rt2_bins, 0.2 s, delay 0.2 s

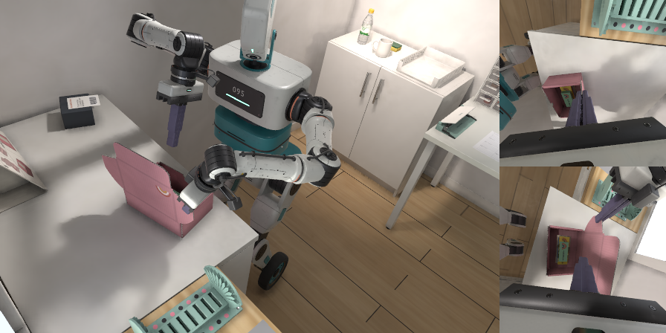R 479 37 286, 33 8 -94, 94 5 34, 0. L 555 171 183, -5 -41 -91, 99 8 -9, 2. Base. Camera 1056 665 973, -63 -40 -67, -61 79 10

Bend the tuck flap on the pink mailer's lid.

0 162 145 135 132 108 128 255 128 128 128 128 128 128 255 128 128 128
